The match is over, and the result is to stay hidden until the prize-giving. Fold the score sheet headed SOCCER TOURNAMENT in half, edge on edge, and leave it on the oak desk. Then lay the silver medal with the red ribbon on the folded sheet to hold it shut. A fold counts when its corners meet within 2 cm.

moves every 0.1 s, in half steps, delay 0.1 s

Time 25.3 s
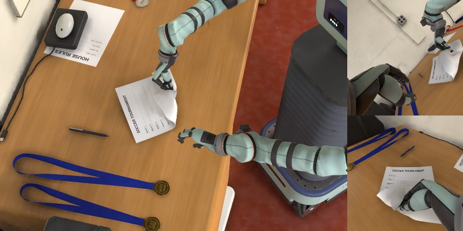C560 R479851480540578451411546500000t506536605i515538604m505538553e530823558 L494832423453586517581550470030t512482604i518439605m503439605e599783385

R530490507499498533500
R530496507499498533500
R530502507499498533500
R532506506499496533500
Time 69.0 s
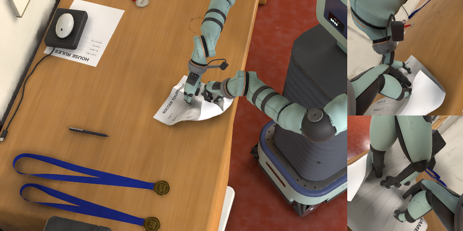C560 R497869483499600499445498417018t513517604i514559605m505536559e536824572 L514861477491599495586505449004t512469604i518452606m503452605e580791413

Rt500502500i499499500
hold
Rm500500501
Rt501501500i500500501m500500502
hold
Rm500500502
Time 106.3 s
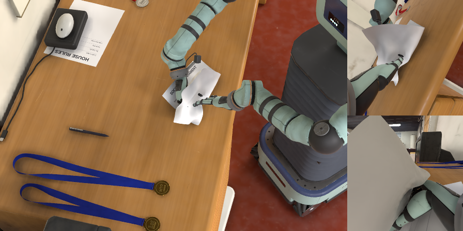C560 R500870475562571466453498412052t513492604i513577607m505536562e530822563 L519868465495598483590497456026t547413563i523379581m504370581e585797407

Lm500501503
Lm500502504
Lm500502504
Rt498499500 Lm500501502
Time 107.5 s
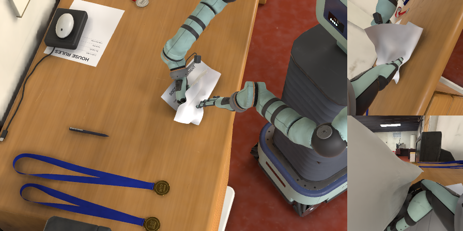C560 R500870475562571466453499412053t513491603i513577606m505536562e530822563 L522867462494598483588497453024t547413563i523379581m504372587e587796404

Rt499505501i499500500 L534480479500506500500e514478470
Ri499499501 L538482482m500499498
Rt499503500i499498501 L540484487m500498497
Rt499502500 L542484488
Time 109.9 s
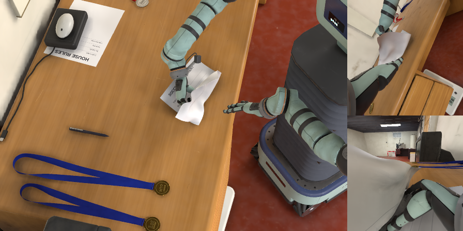C560 R500870475562571466453499412052t513492604i513577607m505536562e530822563 L543861454494598483587497450024t547413563i523379581m504373589e599792388

hold
hold
Rt498499500
hold
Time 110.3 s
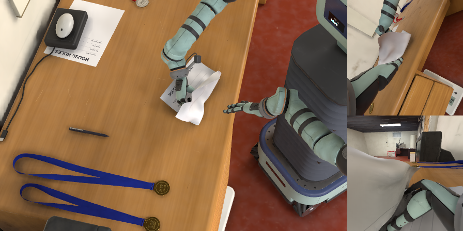C560 R500870475562571466453499412053t513492604i513578606m505536562e530822563 L543861454494598483587497450024t547413563i523379581m504373589e599792388

Ri499500500
hold
Ri499499500
hold
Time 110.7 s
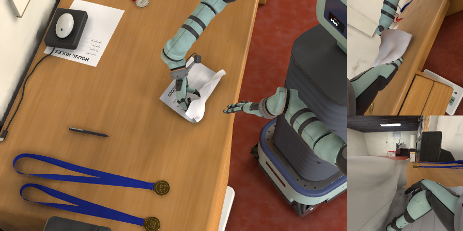C560 R500870475562571466453499412054t513491604i513578606m505536562e530822563 L543861454494598483587497450024t547413563i523379581m504373589e599792388

Ri500498501
hold
Ri500497501
Rt499501500i500498500
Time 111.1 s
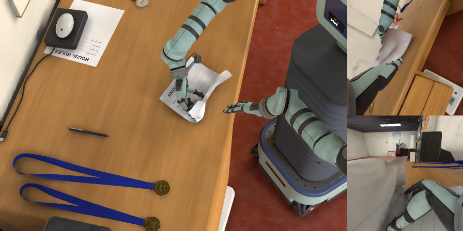C560 R500870475562571466453499412054t513491604i513578607m505536562e530822563 L543861454494598483587497450024t547413563i523379581m504373589e599792388

hold
Ri499500500
Rt499502500i499500500
Rt499503500
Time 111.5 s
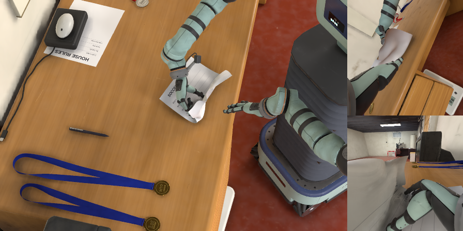C560 R500870475562571466453499412053t513491603i513577607m505536562e530822563 L543861454494598483587497450024t547413563i523379581m504373589e599792388

hold
Rt499503501i499501500
Rt499503501
Rt499504500i499501499
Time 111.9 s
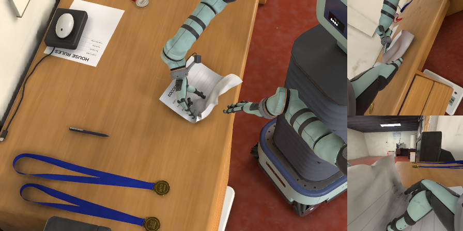C560 R500870475562571466453499412052t513492604i513578607m505536562e530822563 L543861454494598483587497450024t547413563i523379581m504373589e599792388

Rt500504500i500501499
Ri500502499
Rt499502500
hold
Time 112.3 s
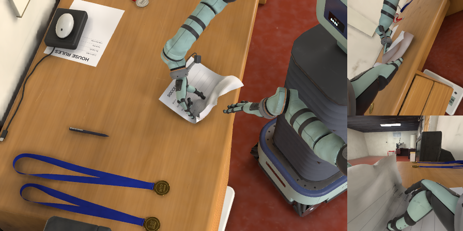C560 R500870475562571466453499412050t514496604i513580606m505536562e530822563 L543862454494598483587497450024t547413563i523379581m504373589e599792388

Ri499500500
Ri500499500
Ri500498501
Ri500498501
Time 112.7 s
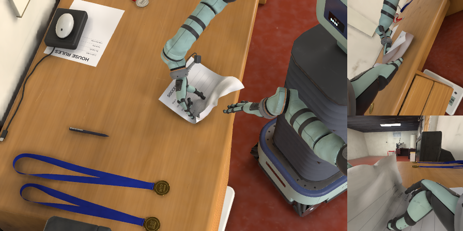C560 R500870475562571466453499412050t514496604i513580606m505536562e530821563 L543861454494598483587497450024t547413563i523379581m504373589e599792388

Ri500497501
R502494501
R499488502i500498500
R493484505t499498501i500502500
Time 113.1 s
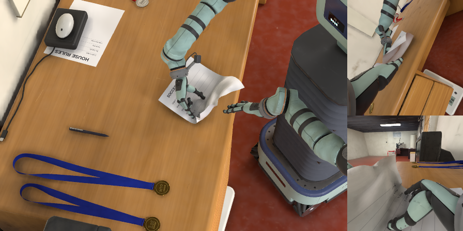C560 R499869475562571466453499412048t513496604i513577607m505536562e530821563 L543862454494598484587497450024t547413563i523379581m504373589e599792388

R485482511t500497501i500508499 L503498500
R477484528t500496500i500508498
R471488544
R471488556503502505500i500504499
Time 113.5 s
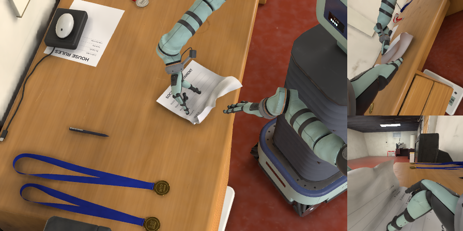C560 R495866480562571466453499412055t512493604i513583606m505536562e529820564 L543862454494598484587497450024t547413563i523379581m504373589e600793388

R473486566508506515500
R483486561513510522500
R493488552517510527500
R498490543518510528500
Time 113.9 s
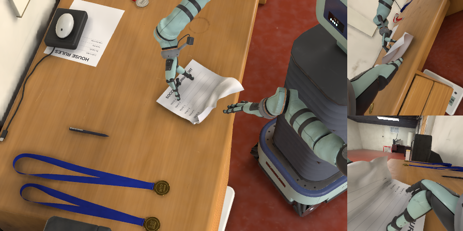C560 R489865494548582470448499415057t512492604i513587605m505536562e530814578 L543862454494598483587497450024t547413563i523379581m504373589e600793388

R501490540517512527500e504460551
R501490527512508520500
R503494513
hold
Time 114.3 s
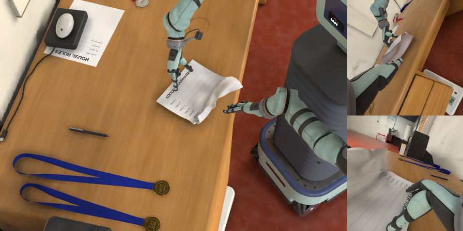C560 R489864501534591475443499418057t512492604i513587605m505536562e531807586 L543862454494598483587497450024t547413563i523379581m504373589e600793388

hold
hold
hold
hold
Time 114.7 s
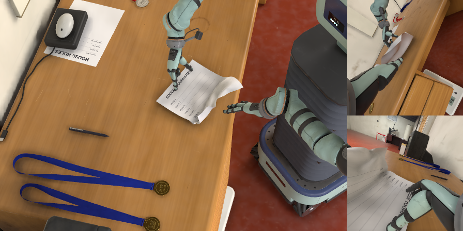C560 R489864501534591475443499418057t512492604i513587605m505536562e531807586 L543862454494598483587497450024t547413563i523379581m504373589e600793388

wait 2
R497494510500502500500 L497498495497498500500
R492496522500504500500 L492496491496496502500
R490506528500504500500 L489496491495494503500
R489514525 L488498490495492503500
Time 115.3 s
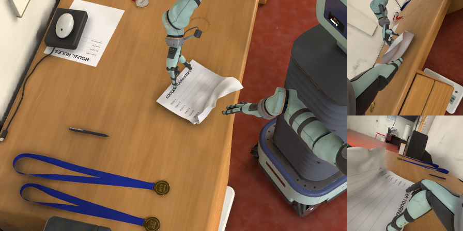C560 R487864503534591474442499419057t512492604i513587605m505536562e532807587 L542862453494598482587497451024t547413563i523379581m504373589e599792388

R494516513 L489498491495492503500
R500516506 L491496489495494503500
R503514500 L489496488495494503500
R503510500 L485494493495494503500
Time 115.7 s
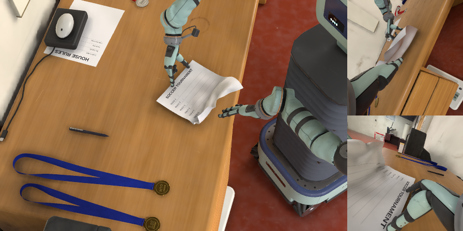C560 R486868507534590474441499419057t512492604i513587605m505536562e533809587 L538862450493597477590497457024t547413563i523379581m504373589e598793390

L467482509
L449468523
L447470532e458478538
L452480535e460484542
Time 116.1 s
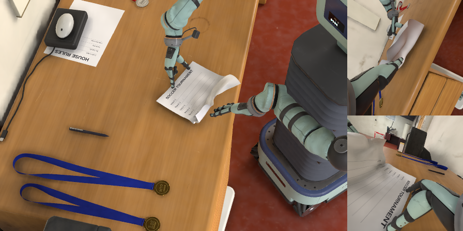C560 R486869507534591474441499419057t512492604i513587605m505536562e534810587 L531858452492597475591497459024t547413563i523379581m504373589e593791394

L453488534
L453496534
L455508535
L457516532
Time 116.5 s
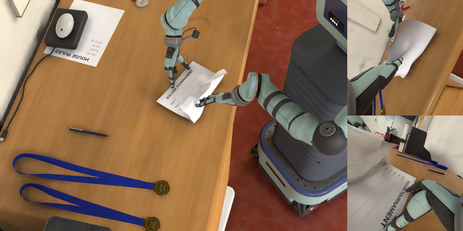C560 R486869507534591474441499419057t513492604i513587605m505536562e534810587 L520856460493596475591496459024t547413563i523379581m504373589e585789403

L463524529
L468530525
L472534521
L479536516
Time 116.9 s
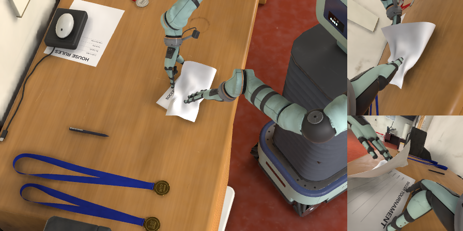C560 R486869507534591474441499419057t513492604i513587605m505536562e534810587 L510863467493597475591496459024t547413563i523379581m504373589e580795417

L485534511
L491530508
L496520505
L500512503
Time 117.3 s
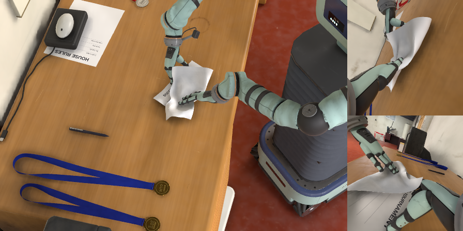C560 R486869507534591474441499419057t513492604i513587605m505536562e534810587 L506870470493597475591496459024t547413563i523379581m504373588e579799422

Lm500497496
Lt500499500m500497495
Lm500496495
Lm500496494
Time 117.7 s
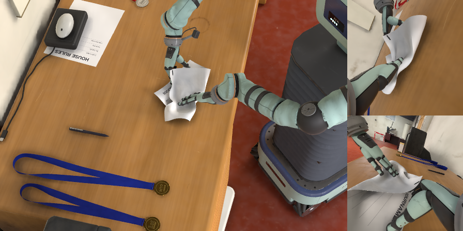C560 R486869507534590474441499419058t513492604i513587605m505536562e534810587 L506872470492597475591497459024t547413563i522379581m504373588e580800423

Lt497499500m500496494
Lt499500500m500497494
Lt499499500m500497494
Lt501500500m500497493
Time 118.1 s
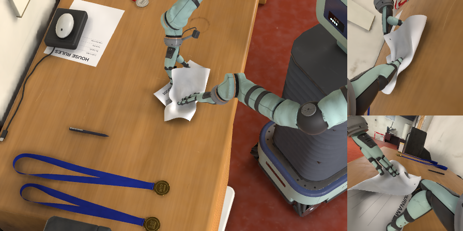C560 R486869507534590474441499419058t513492604i513587605m505536562e534810587 L506872470492597475591497459024t546412562i522379581m504371586e580800423

Lm500498497
Lm500501501
Lt501501500m500503504
hold
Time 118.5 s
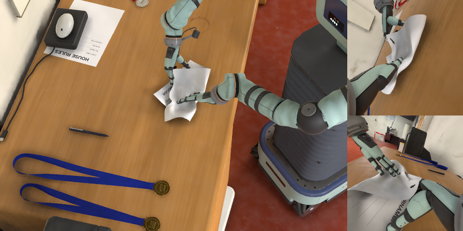C560 R486869507534590474441499419058t513492604i513587605m505536562e534810587 L506872470492597475591497459026t546412562i522379581m504368582e580800423

R503492500 Lt501500500
R498490499497500497500
R490490499490502487500
R486492498484504479500 Lt499500500
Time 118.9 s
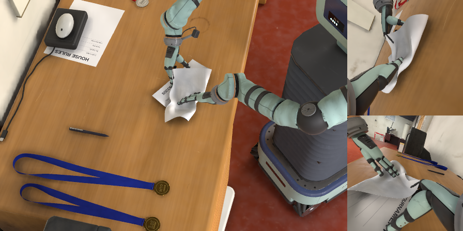C560 R485869507534590473441498419058t513492604i513587605m505536562e533810586 L506872470492597475591497459025t548413562i522379581m504371586e580800423

R486494498481504476500
R484496500482504475500
R483500499484504476500
R488504498486502483500 L503498500499500502500
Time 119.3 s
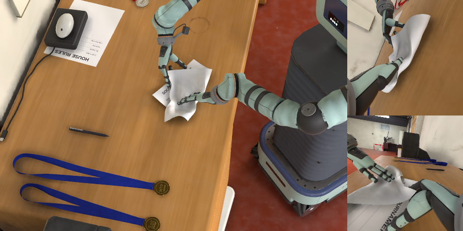C560 R482868506549578461439499421058t513492604i513587605m505536562e532814581 L506872470492597475591497459025t546413562i522379581m504371586e580800423

R496506499492500491500 L503500500496500502500
R501506498 L503500500492498504500
R503504500 L503502500491498505500
R504502501 L503502500495500503500
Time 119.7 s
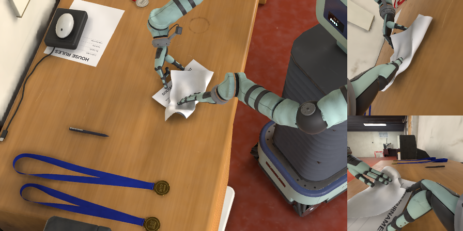C560 R480870506556570455438499421058t513492604i513587605m505536562e531817575 L506872470490595471591497460025t546413562i522379581m504371586e579801425

hold
R503498500 L500496503
L499496510
L500498518
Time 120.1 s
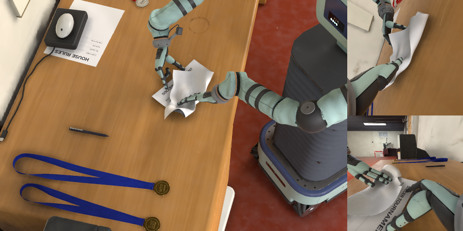C560 R480870506555570456438499421058t514491604i513587605m505536562e531817575 L505873471490595470591497460025t546413562i522379581m504371586e579801426

L499498523t501500501
L498496522e491496526
Rt498501500 L498496522
L499498520
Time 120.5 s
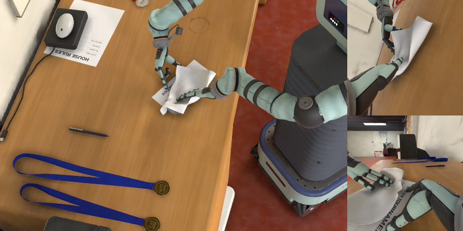C560 R480870506555570456438499421058t514491604i513587605m505536562e531817575 L505873475490595470591497460025t547413563i522379581m504371586e578801429

L499496520
Rt497501500 L499496520
L500496521
L499496520
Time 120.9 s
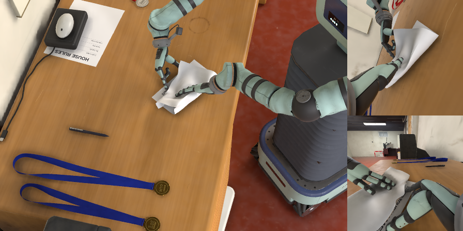C560 R480870506555571456438499421058t514491604i513587605m505536562e531817575 L504873480490595470591497460025t547413563i522379581m504371586e578801435

Rt497501500 L498496522
L500496516
L502496507
hold
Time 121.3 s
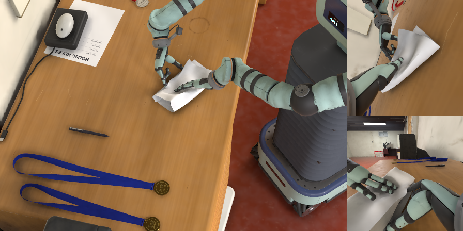C560 R480870506555570456438499421058t514491604i513587605m505536562e531817575 L503873484490595470591497460025t547413563i522379581m504371586e577802439

Rt496501500
Li501501500
R502494501t498507502i499495501 L503498500
R497490503t499507501i500495501 L503500500
R492486509t500505501 L503502500
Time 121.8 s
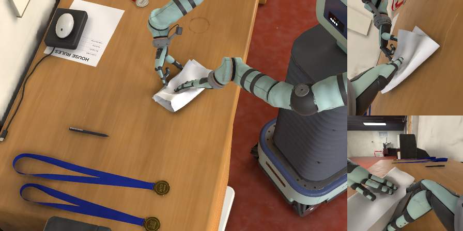C560 R480870506555571456438499421054t512494605i513584605m505536562e531817575 L503873484490595470591497460024t547413563i522380581m504371586e577802439

R483480517t500504501i500497501 L503502500i501500501
R485470521503504505500t500499500i500499500 L503500500i500500501
R498458514514508514500t501500500i500499500
R511452509519512521500t500504500i500495500m500500499
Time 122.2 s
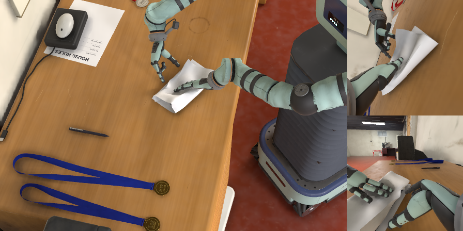C560 R477865510552573456436499423048t512498605i513580606m505536562e530814577 L503874484489595470591497460025t547413563i523380581m503371585e577802439

R517450504520512522500t500509501i500491501m500500497
R525456495522510524500t500509501i500491501
R535472483522506524500t500495499i500504499m500500502
R547488475520504522500t500497499i500503499m500500502
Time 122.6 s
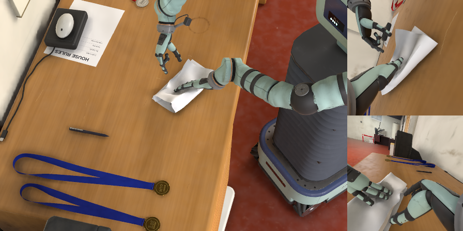C560 R481856510532589468430500429038t513504606i513573607m505536560e532800592 L503874484489595470591497460025t547413563i523380581m503371585e578802439

R552502473519500521500t500493499i500507499m500500502e491466508
R544514482514498517500t500497499e494486500
R526532501506500508500 Lm501501501
R513540516
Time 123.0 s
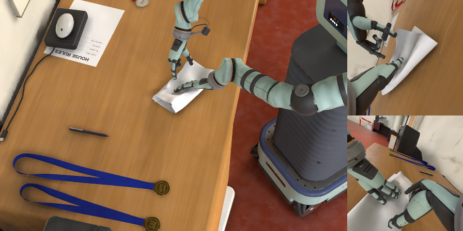C560 R489859506521595478430499429047t513499605i513580606m505536562e531796593 L503874484489595470591497460025t547413563i523380581m503371585e577802439

R508534522 Lm501501502
R508524522
R506518518
R505512512 Li500499500
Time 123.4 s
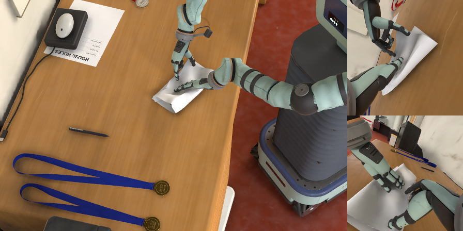C560 R490867511522595477430499429047t513498605i513580606m505536562e534798595 L503874484489595470591497460025t547413563i522380581m504371586e577802439

R503504505
L503498500498500499500m500501501
hold
hold
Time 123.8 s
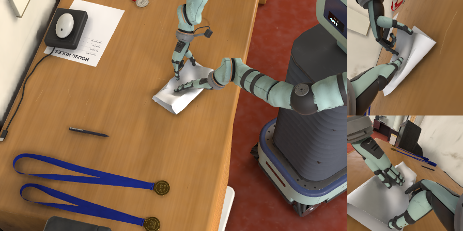C560 R491868512522595478430499429047t513498604i513580606m505536562e535799595 L503874484489595469591497459025t547413563i522379581m504371586e577802440

Li500501501
R503492500t500505500i500497500
R500482500t500511500i500491500
R496476499498500499500t500512500i500490500 L504498498
R491476495497498495500t500511500i500491500
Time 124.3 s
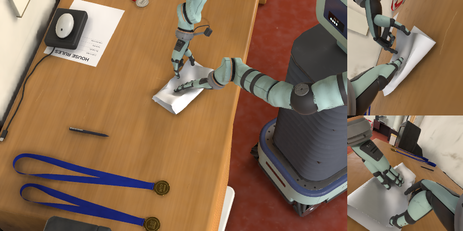C560 R490865512522595477430499429034t513507605i513572606m505536562e534797596 L503874484489595469591497460025t547413563i522379581m504371586e577802440

R486478488495496493500t500510500i500490500 Li501501501
R482482485492496491500t500509500i500489500
R480486480491496489500t500508500i500488500
R478490479489496488500t500509500i500493500 Li501502501
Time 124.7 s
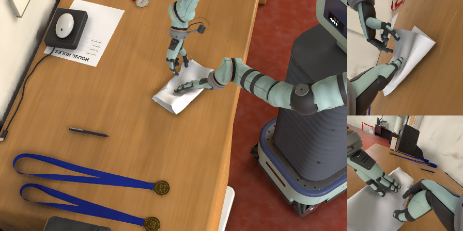C560 R486862509528592474432500427019t513517605i513561606m505536562e532798593 L503874484489595469591497460025t547413563i522379581m504371586e577802440

R478492476488496490500t500500499i500496499
R481496476491498492500t501505499i501491498
R482500477494498495500t500503500i500498500 Lm500502501
R485508477495498496500t500503500i500498500 Li500502502
